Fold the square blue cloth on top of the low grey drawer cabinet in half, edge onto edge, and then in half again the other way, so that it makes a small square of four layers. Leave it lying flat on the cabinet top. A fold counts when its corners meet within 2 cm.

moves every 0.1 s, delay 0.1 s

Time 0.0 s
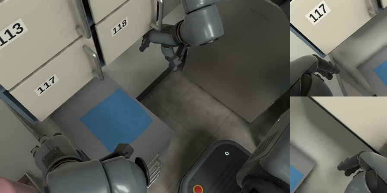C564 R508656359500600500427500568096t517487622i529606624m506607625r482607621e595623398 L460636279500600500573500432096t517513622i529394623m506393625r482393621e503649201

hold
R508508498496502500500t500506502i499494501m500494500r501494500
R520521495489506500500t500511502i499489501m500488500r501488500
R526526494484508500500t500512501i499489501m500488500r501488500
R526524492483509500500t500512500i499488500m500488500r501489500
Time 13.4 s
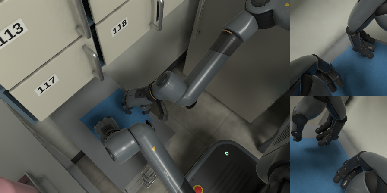C564 R489714339500600500401500517036t517520624i526573625m506573625r485573621e584636387 L471711317500600500559500419036t517480624i526427625m506427624r485427621e545683237

R494517494 L497518501501500501500
R495518495 L498520501
R498515497 L499516501
R500512499 L500512500
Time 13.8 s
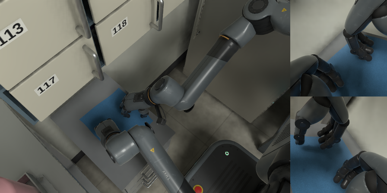C564 R487720337500600500401500516036t517520624i526573625m506573625r485573621e582641384 L470718318500600501559501419036t517480624i526427625m506427624r485427621e546683237

R501510500 L500509500
R501511501t501501500 L500506500
hold
hold
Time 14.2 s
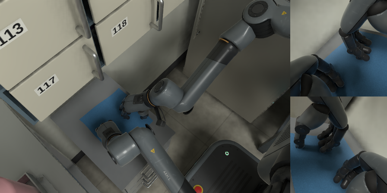C564 R487720337500600500401500516036t516520624i526573625m506573625r485573621e582641383 L470720318499600501559501419036t516480624i526427625m506427624r485427621e547683237

R501506501m500501500e501501501 L499503500
R503503500t502502500e501499502 L500502499t501500499
R508502496e504501503 L506502494
R513502490500499501500e506503503 L514502488500499500500
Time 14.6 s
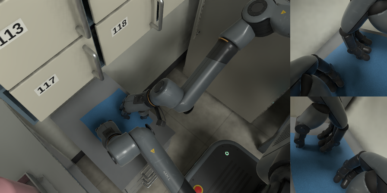C564 R488720337500600500401500516035t517521623i526573625m506573625r485573621e582640384 L470720318499600501559501419036t517479623i526427625m506427624r485427621e547683236

R517502487500498501500 L519502485500498500500e523499490
R517502486500498500500 L518502485500498500500
R517502487t500498500 L517502486e516495483
R517502487500498500500 L518502486499498499500e510492477
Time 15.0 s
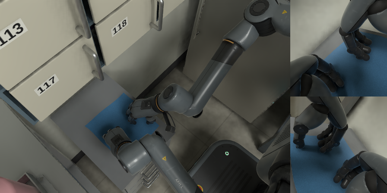C564 R494720331499600500401499513034t517523623i526573625m506573625r485573621e584641385 L478720312499600502561502421036t517479623i526427625m506427624r485427621e555683232

R517502487t500497501 L519502485t500501501i500500499e513492479
R517502487500499500500 L519502485500498500500e518494484
R517502487500498500500t500497501 L518502486e520494487
R517503487 L518502485499499499500
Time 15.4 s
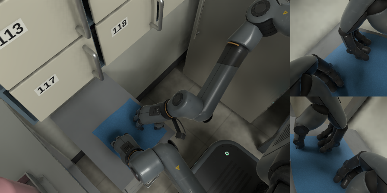C564 R501720325499600500401499511035t517522624i526573625m506573625r485573621e587643386 L485720306498600501563502422035t517478623i526427624m506427624r485427621e561680224

R517503487500498499500 L518502485499498499500i500500501
R516503488 L517502486t500503501
R510503492500499500500t500497500 L511502492
L504502497
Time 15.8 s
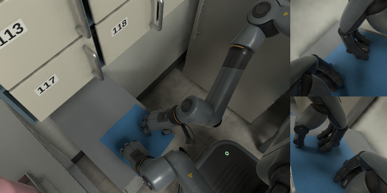C564 R508720320499600500400499509035t517521624i526573625m506573625r485573621e588644386 L493720300499600501564501424036t517479624i526427625m506427624r485427621e570676219

hold
R501502500 L500502499t501502500
hold
R501499500 L500499499
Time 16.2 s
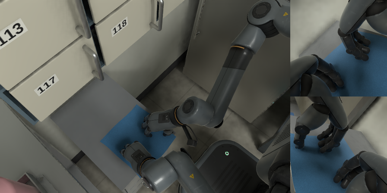C564 R508720320499600500400499508036t517520623i526573625m506573625r485573621e589645386 L493720300499600500564501423036t517480624i526427625m506427624r485427621e571676218

R501496500 L500496499
R501491500500500502500 L501491499502500501500t500501499
R503489498500501504500t500501500e502497503 L503489498503500503500t499499500
R509491493501504508500 L506491493506499506500
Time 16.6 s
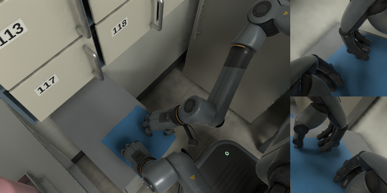C564 R509718320497600500400497508038t517519624i526573625m506573625r485573621e589644387 L493717299498600502564503424038t517481624i526427625m506427624r485427621e571675217

R514494488502508513500 L509494489510499508500
R517497486503509515500t500501500 L511496488512500509500t500499500
R517499486503509515500 L511498488512500510500
R515500486504508516500e507521486 L512500487512499511500
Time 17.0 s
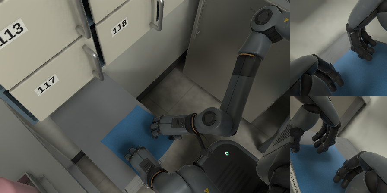C564 R514715315479598504404479519037t517520624i526573625m506574625r485573621e593650385 L497715295486598517564522426036t517480624i526427625m506427624r485427621e582668212

R515501487504508516500e504520484 L512501487512499511500
R514502488505507516500 L511502488512499511500
R512502489505507516500 L510502490513499511500
R510502491506506516500 L508503492513500511500
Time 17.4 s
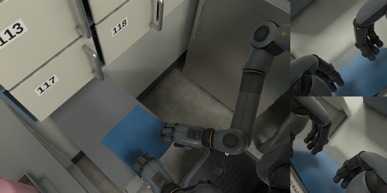C564 R519715310457589514415455527036t517520624i526573625m506574625r485573621e596659379 L501714291470589534559545433036t517479624i526427625m506427624r485427621e594657206

R508504494506504516500 L506504494513500511500
R505506496506503516500e498510483 L504506496513500512500
R503508497507503516500e502513481 L503508497514500512500
R502511498507503516500e510518479 L502511498514500512500
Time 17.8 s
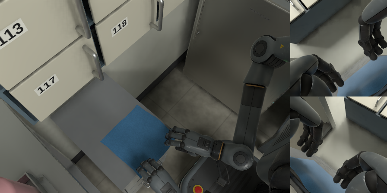C564 R522716308437574524431433527036t517520624i526573625m506574625r485573621e597666371 L503716289455574550549567445036t517479624i526427625m506427624r485427621e594653202

R503513498506502515500e513518479 L501512499512500511500
R502512500505501511500e511513483 L500511500509500508500
R499510502503500506500e508508490 L499509502505500504500
R494507506e508505496 L494508506502500502500
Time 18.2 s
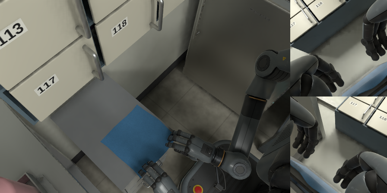C564 R522720308425558532446419523036t517520624i526573625m506574625r485573621e601673362 L503720288445558560539581457036t517479624i526427625m506427624r485427621e588657202

R490505509e508504500 L490506510
R493504507500500500500e506502500 L492503507
Re502501500
hold
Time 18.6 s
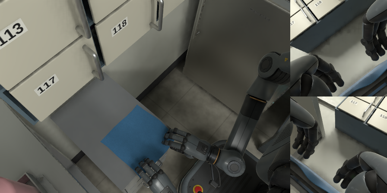C564 R519722310425557532447418522036t517520624i526573625m506574625r485573621e604674361 L500722291445557561538582458036t517479624i526427625m506427624r485427621e585661204

hold
Rt500503500i500497500m500497500r500497500 Lt500496500i500504500m500502501r500503500
Rt500505500i500495500m500495500r500495500 L500500501t500494500i499506500m500504501r500505500
Rt500505500i500495500m500495500r500495500 Lm500505500r500505500
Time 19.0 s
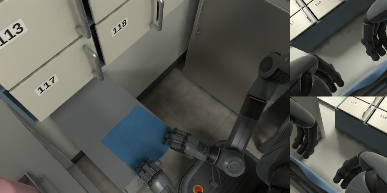C564 R519722310425557532447418522034t517521624i526572625m506572625r485572621e604674361 L500722291445557561538582458033t517478624i526429625m506428625r485428621e585661204

Rt500505500i500495500m500495500r500494500 Lt500495500i499506500m500506500r500505500
Rt500504500i500495500m500495500r500494500 Lt500495500i499506500m500506500r500505500
Rt500504500i500495500m500495500r500494500 Li499506500m500506500r500505500
Rt500504500i499495500m500495500r501494500 Lt500495500i499506500m500506500r500505500
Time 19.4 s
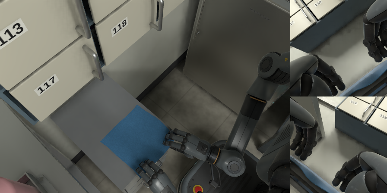C564 R519722310425557532447418522022t517527624i525565625m506566625r486565621e604674361 L500722291445557561538582458019t517471624i525437625m506435625r486434621e585661204

Rt500504500i499495500m500495500r501494500 Lt500495500i499507500m500506500r500505500
Rt500505500i499495500m500495500r501494500 Lt500495500i499507500m500506500r500505500
Rt500505500i499494500m500495500r501494500 Lt500495500i499507500m500506500r500505500
Rt500505500i499494500m500495500r501494500 Lt500495499i499507499m500506499r500505500
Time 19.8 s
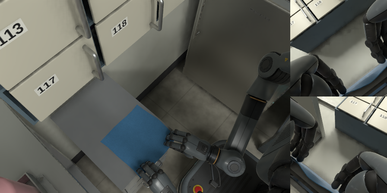C564 R519722310425557532447418522010t517532624i525559625m506560625r487557621e604674361 L500722291445557561538582458006t517466624i524444625m506442625r486440621e585661204

Rt500505500i499494500m500495500r501494500 Lt500494499i499508498m500506499r500506500
Rt500505500i499494500m500495500r501494499 Lt500493500i500505499m500506500r501506500
Rt500506500i499493499m500494500r500495499 Lt500498500i500504499m500506500r501506500
Rt500507499i499493498m500493499 Lt500495499i500505499m500502499r501506500
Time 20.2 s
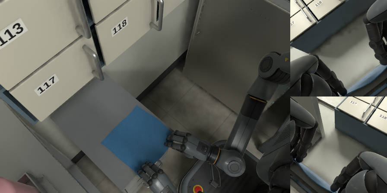C564 R519722310424557532447418522003t517535625i524554626m506555626r487550621e604674361 L500722291445557561538582458002t516465625i524446626m506447626r487448621e585661204

Rt500505499i500495499m500497499r500498500 Lt501491498i499507498m500504498
Rt500508498i499493498m500496498
Lr500502499
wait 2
R499498501495500495500 L499498501495499494500
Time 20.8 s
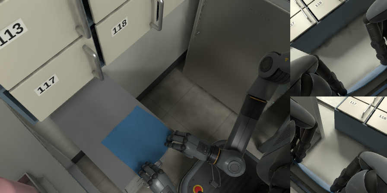C564 R519722310424557532448418522001t516536625i524553626m506555626r487548621e604674361 L500721291444556561538583458002t516465625i524447626m506448626r487451622e585661204

R498493502491499490500 L498493501491498489500
R498491503490499488500 L498491502489498487500
R497491503490499488500 L498491502489498487500
R496490503491499488500 L497490502489498488500
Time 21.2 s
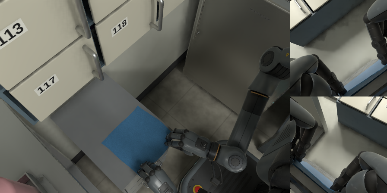C564 R519720311432568525438427530000t516537625i524552625m506554626r487548621e606673366 L500719292452569553549572450000t516464625i524448625m506448626r487452621e591658205

R496490503491499488500e502492515 L496490503490499488500
R496491504491498488500e501491514 L495491504490500487500
R495491505491498488500e502492513 L495491504490501487500
R495492505491499488500e501493510 L495491504490501487500e489510502
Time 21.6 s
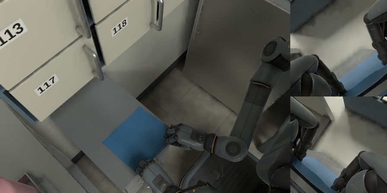C564 R517716312445583513425445537000t516537625i524552625m506553625r487548621e607670372 L499716293466585540561553441000t516464625i524449625m506448626r487452621e595659209

R494492505491500488500e500494509 L493492504490501487500e478512496
R492492506491500488500e498494508 L491493506490502488500e470514495
R490492508491500487500 L490493507490502488500
R488492511492500488500 L489492509491502488500
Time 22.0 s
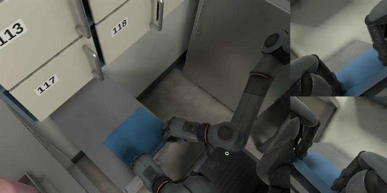C564 R515713314462592501417465543000t516537625i524552625m506553625r487548621e607667377 L496713295484595528568531433000t516464625i524449625m506448626r487452621e587664208

R486492513493501489500 L486491512492501489500
R480491517493501490500 L480490517492501490500
R476490520494501492500e487487508 L477490519493501491500
R484493514496501495500 L484494513496501495500
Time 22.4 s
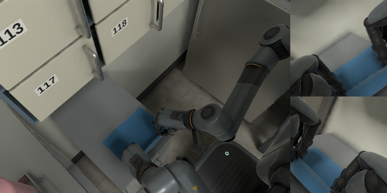C564 R509710319479597489413486546000t516537625i524552625m506553625r487548621e604663379 L491709300501599515570510429000t516464625i524449625m506448626r487452621e569673212

R495497505
Li500505498
L501499499
hold
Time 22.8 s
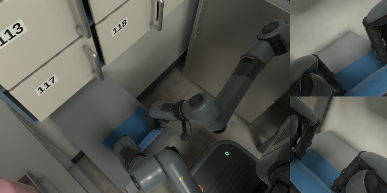C564 R505708323483598486412491547000t516537625i524552625m506553625r487548621e602661381 L487708303506599512569504428000t516465625i524449625m506448626r487452621e560676215

Lt501490497m500504498
hold
R499500501 L498499501499500499500
R489499509495500496500 L487498511495497495500
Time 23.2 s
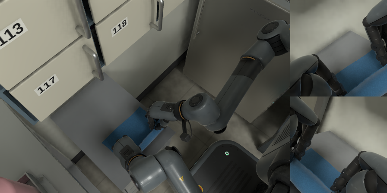C564 R505708323483598486412491548000t516537625i524552625m506553625r487548621e602661381 L487708303506599512569504428000t516466625i524450625m506448626r487452621e560676215

R479498519490500492500 L475498521491495491500
R473501525489500491500 L470501526490494489500
R472504526489501491500e486486504 L471504527491495489500
R475507523489502490500e482486501 L476507524491498490500
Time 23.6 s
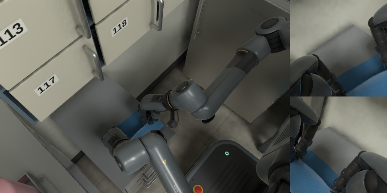C564 R497708329492597475412505548000t516537625i524552625m506553625r487548621e599658382 L478708310517599501573488433000t516466625i524451624m506448625r487452621e544680227

R478509521490503488500e479487497 L479509520490501489500
R482509517491504487500 L483511516491503489500
R486509513492504486500 L486510513493504489500
R489509510492503486500 L490510510493504488500
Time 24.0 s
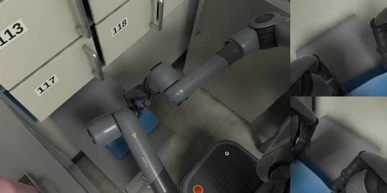C564 R488712337508592461417528549000t516537625i524552625m506553625r487548621e590652381 L469712319533593487569467436000t516466625i524451624m506449625r487452621e527679243

R492508507492501488500 L493508508492503488500
R496504503495500493500 L496505504495502493500
R499501501
R500499500500500500500
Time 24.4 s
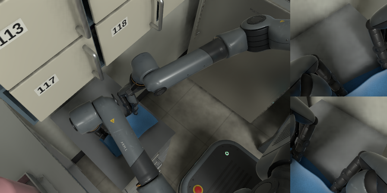C564 R485716340522584451425547547000t516537625i524552625m506553625r487548621e582649376 L466715322547585476559450437000t516466625i524451624m506449625r487452621e518675252

hold
R500500500
hold
Lt501490498m500503499
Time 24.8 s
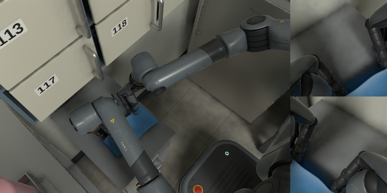C564 R485715340522584451425547547000t516537625i524552625m506553625r487548621e582649376 L466715322546585476560450437000t516466625i524451624m506449625r487452621e518675252

Rt501501499i500501500m500503500r499506501 Lt501496499i500497501m500497500r499494501
R500499500t501491499i501512501m500513500r499516501 L500499500t501506499i501487502m500486500r499484501
Rt501484499i502520499m500517499r498524500 L500498501t501513498i502480501m500482499r498476500
R500498500t500484500i502517500 Lt500514499i502480500m500486499
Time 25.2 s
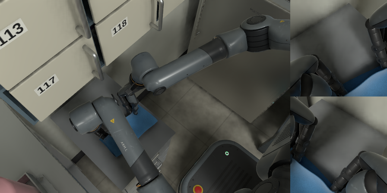C564 R485715340522584451425547547002t516536624i524554626m506556625r487554622e582649376 L466715322546585477560450437003t517465625i524448625m506445625r487447622e518675252

Ri501512499m500510500r499510499 L500499500i501486498m500490499r499490499
R500498500r500504500 L500499500r500496500
Rm500503500 L500498500r500498500
R500499500
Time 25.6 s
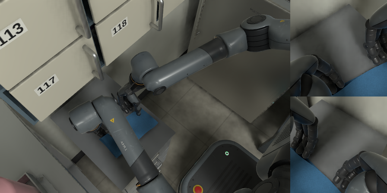C564 R485715340522584451425547547034t516521624i526572625m506572625r485572621e582649376 L466714322546585477560450437034t517479624i526429625m506429624r485428621e518675252

R497498503501500501500 L497498502501500501500i500499500
R495496505502501502500 L495496505502500502500
R496492504504502504500 L496492504503499504500
R499488502506502507500 L499489501506498507500
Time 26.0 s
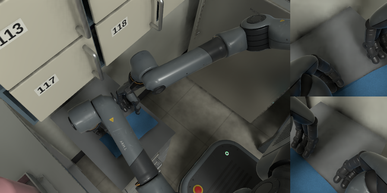C564 R484714341521585452425545548036t516520624i526573625m506573624r485573621e581649376 L465713323545586478560452436036t516480624i526427625m506427624r485427621e517674253

R502488500508503508500 L503486496508498510500
R503490497508503509500 L507486490509498512500
R504493495508503508500 L514488478508497514500
R504496493508502506500e504501503 L521491466507497514500
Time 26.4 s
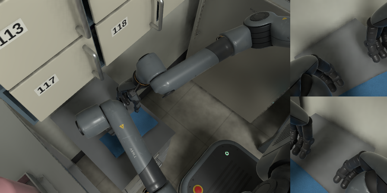C564 R484709341507592462422529556036t516520624i526573625m506573624r485573621e586650380 L466707321530595491569471434036t517480624i526427625m506427624r485427621e527678241

R504498491509502505500 L524494461507498515500
R504499490509503503500 L523498462506499515500
R502501487509506501500 L522501463505499515500
R499502485510508501500 L522503463506500514500
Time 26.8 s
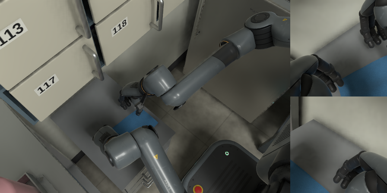C564 R485708338499597475424516563036t516520624i526573625m506573624r485573621e585651378 L475705305508600501575495434036t516480624i526427625m506427624r485427621e550678221

R497502483510509500500 L523505464507501514500
R496503483510510499500 L524506464507501514500
R496504484509510498500 L526508465509502513500
R496505484508510498500 L527510466510503512500
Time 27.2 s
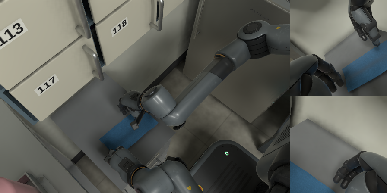C564 R484709331497599490434506574036t516520624i526573625m506573624r485573621e577652367 L485707290486598512573518435036t517480624i526427625m506427624r485427621e577666206

R496507485508512498500e479494471 L528514466510503512500
R496508486507512498500e479489473 L526516469510502511500
R497505492504507499500e487493483 L517511481507501506500
hold
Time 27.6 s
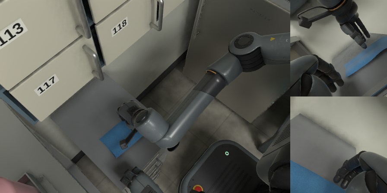C564 R482712326499600500446500584036t516520624i526573625m506573624r485573621e571650358 L494711278472592526567538436036t517480624i526427625m506427624r485427621e592652199

L501502500
hold
hold
hold
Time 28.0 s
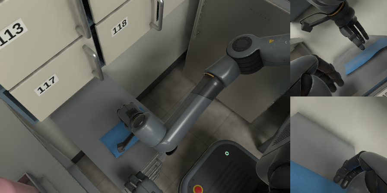C564 R482712325499600501447499585036t516520624i526573625m506573624r485573621e570649357 L496712276471591528566541437036t517480624i526427625m506427624r485427621e593650198

hold
L500500499
hold
hold
